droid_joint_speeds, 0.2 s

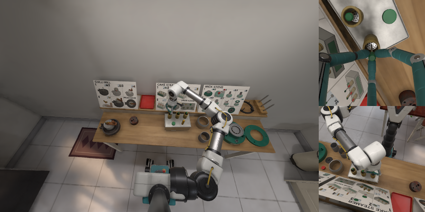R joints 91 32 -85 83 -90 95 108, 564 -81 222, -2 1 -100, -55 83 2, 9, tips 0 -11 199, 10 6 199, -9 5 199. Torso joints 388. Base. Camera 65 -3 1100, 54 3 -84, 5 -100 0

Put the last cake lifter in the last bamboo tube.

[-0.03, -0.01, -0.01, -0.01, -0.03, -0.03, 0.00, 1.00, 0.000, 0.000, 0.000, 0.000, 0.000, 0.000, 0.000, 0.000, 0.000, 0.000, 0.000, 0.000, 0.00]
